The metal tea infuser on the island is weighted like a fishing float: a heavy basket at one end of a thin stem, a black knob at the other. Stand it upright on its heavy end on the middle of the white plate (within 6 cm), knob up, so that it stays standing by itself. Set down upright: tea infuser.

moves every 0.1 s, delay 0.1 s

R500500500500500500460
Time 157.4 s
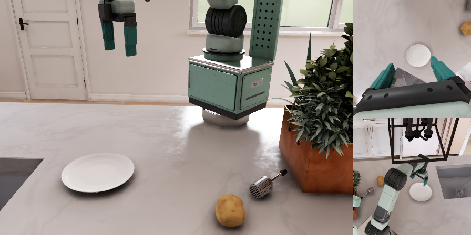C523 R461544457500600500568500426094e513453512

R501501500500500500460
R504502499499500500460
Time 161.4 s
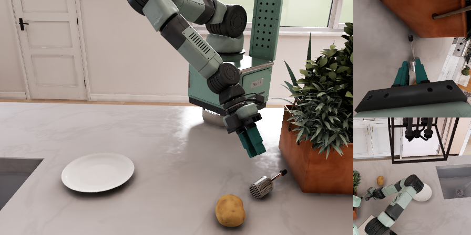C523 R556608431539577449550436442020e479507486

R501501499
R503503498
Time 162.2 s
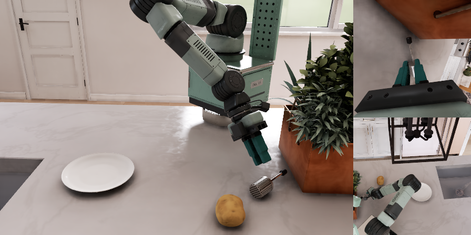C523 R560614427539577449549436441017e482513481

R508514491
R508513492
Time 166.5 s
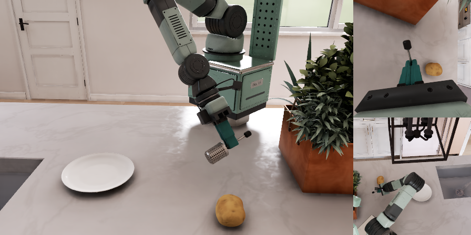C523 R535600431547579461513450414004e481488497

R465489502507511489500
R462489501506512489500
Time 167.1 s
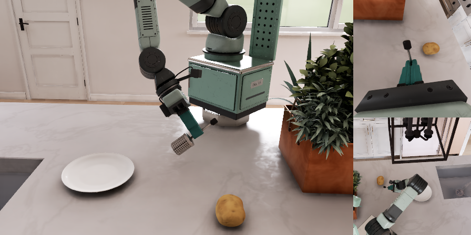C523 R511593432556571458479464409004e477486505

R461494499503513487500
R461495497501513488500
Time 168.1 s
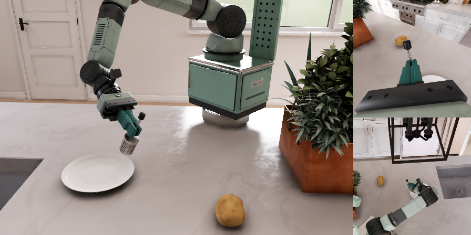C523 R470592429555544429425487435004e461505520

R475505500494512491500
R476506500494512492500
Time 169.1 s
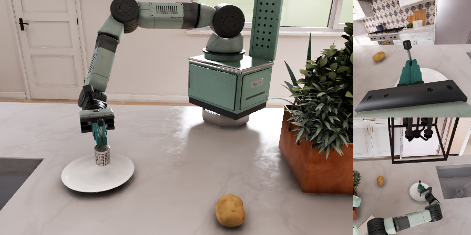C523 R449599430531514406405498469004e454529534

R493505500496505498500
R494503500496505498500
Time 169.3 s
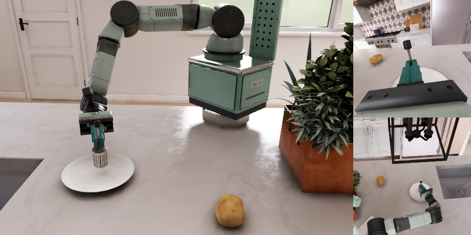C523 R447600430527510404404499473004e454533535

R495502500497504498500
R497502501498503499500
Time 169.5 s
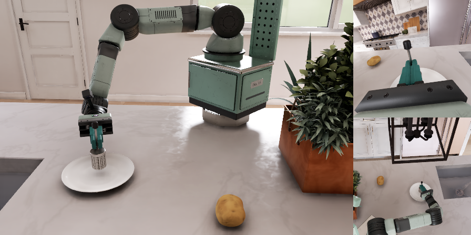C523 R446600430524507403403500476004e454535537

R498501501498502500500
hold
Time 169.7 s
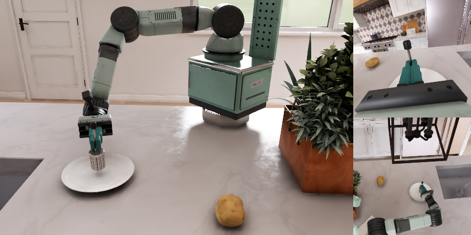C523 R446601430522506403402500478004e453536537

hold
R500500500
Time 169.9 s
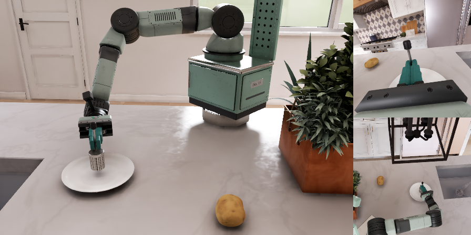C523 R445601430521505402402500478004e453537538

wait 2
R500501500
R500502500
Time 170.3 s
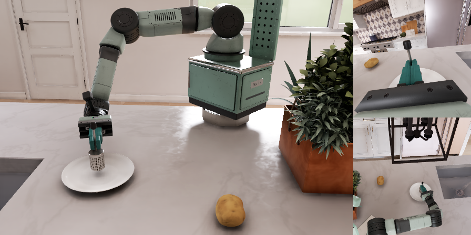C523 R445601430522505402402500478004e454537537

R500504500
R500505500
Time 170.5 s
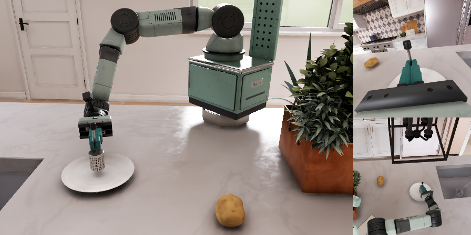C523 R445602430522505403402500478004e454537537

R500506500
R500507500
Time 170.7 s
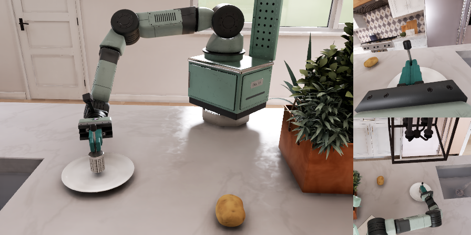C523 R445603430522505403402500478004e454538537

R500507500
R500507500
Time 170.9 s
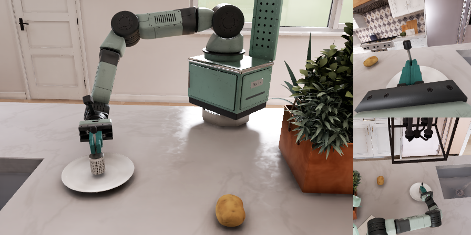C523 R445605430522505403402500478004e454540537

R501506500
R501505500
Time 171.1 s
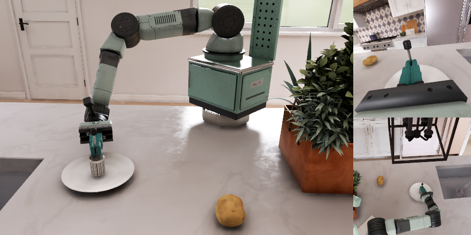C523 R445606430522505403402500478004e454541536

R501504500
R500504500
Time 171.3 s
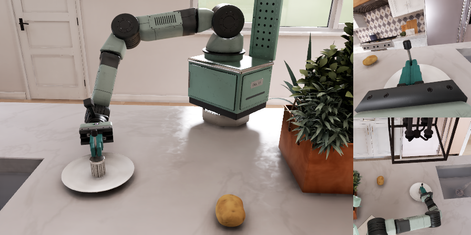C523 R445606430522505402402500478004e454541536

hold
hold
R501504500501500500540
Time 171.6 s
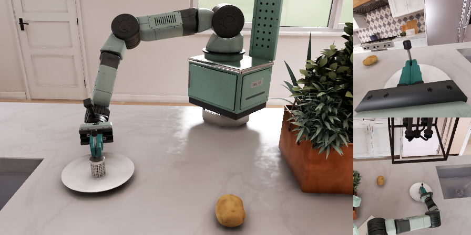C523 R445606430522505402402500478004e454542536

R501504500501500500540
R500502500500500500540
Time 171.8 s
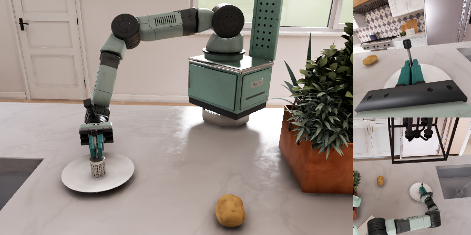C523 R446607430522506403402500478023e454542536

R499500500500500500527
hold
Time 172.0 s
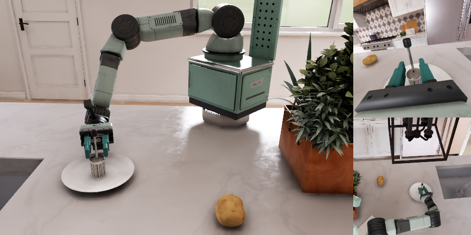C523 R446607430522505403402500478047e454542536

hold
hold
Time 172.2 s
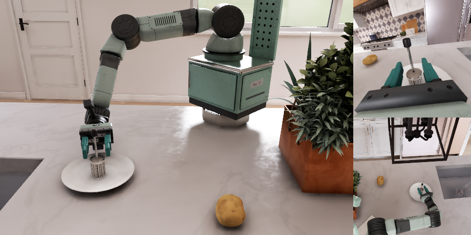C523 R446607430522505403402500478050e454542536

hold
R500499502
R499499504
R498498508
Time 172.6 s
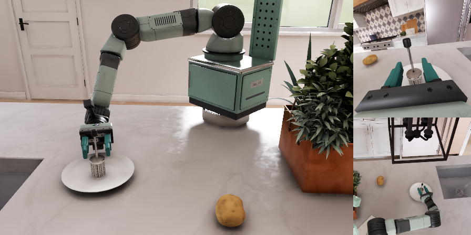C523 R446607431522505403402500478050e454542536

R498497512
R497496516
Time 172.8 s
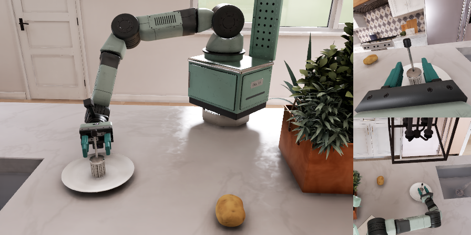C523 R445607433522506403402500478050e454540538

R496495519
R495491522
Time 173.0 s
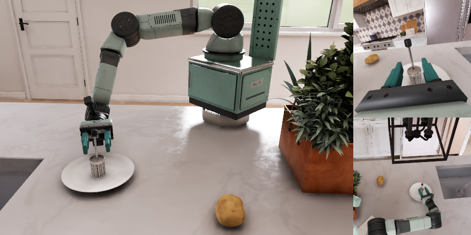C523 R444606437522506403402500478050e453539541

R495487522
R495485522
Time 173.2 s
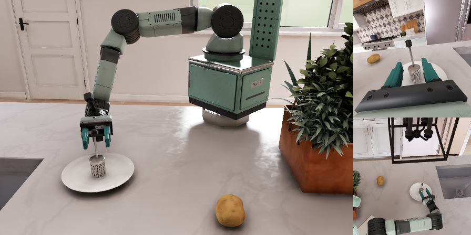C523 R443603441522506403402500478050e453535545

R495483522
R496482521
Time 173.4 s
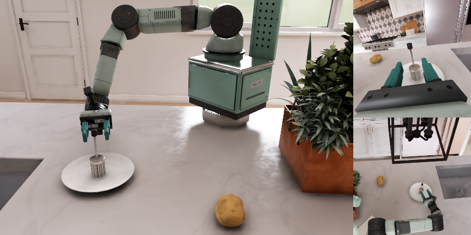C523 R442600446522506403402500478050e453531549

R497482520
R497481517
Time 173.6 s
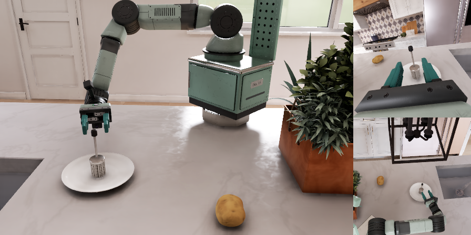C523 R441597450522506403402500478050e453529551

R498481514
R498483510
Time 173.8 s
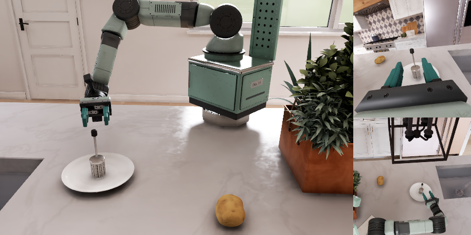C523 R440592454522506403402500478050e454523555

R498485509
R499489506
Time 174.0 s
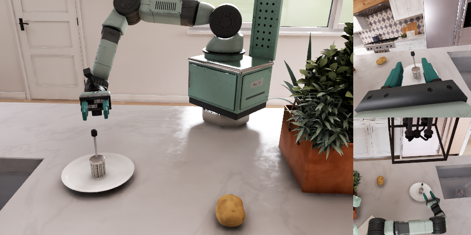C523 R440588457522506403402500478050e454520557

R499494503
hold
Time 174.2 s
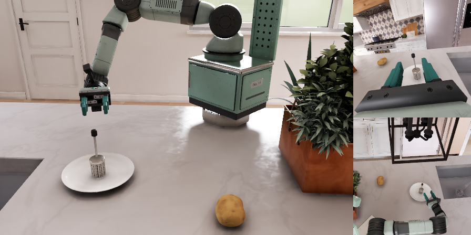C523 R440586458522506403402500478050e455519557

hold
R500500500
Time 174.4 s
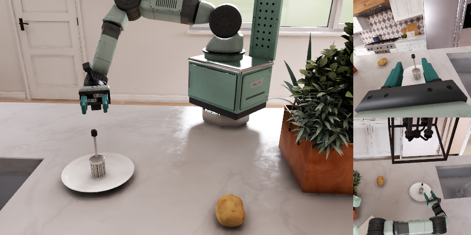C523 R440586458522506403402500478050e455519557

hold
hold
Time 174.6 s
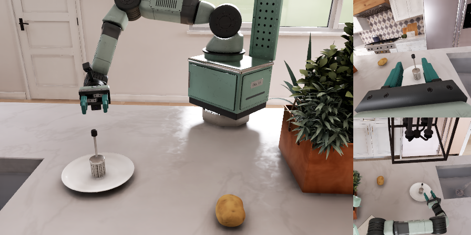C523 R440586458522506403402500478050e455519557

hold
hold
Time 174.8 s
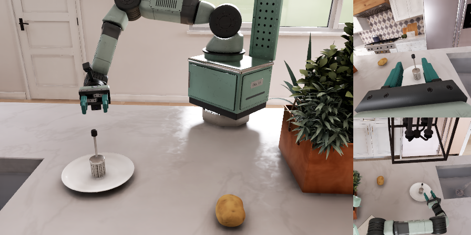C523 R440586458522506403402500478050e455519557

hold
hold
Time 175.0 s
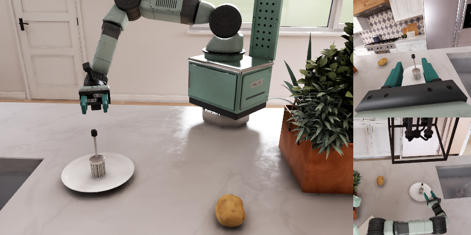C523 R440586458522506403402500478050e455519557

hold
hold
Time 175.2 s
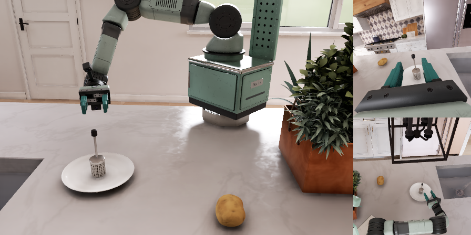C523 R440586458522506403402500478050e455519557

done
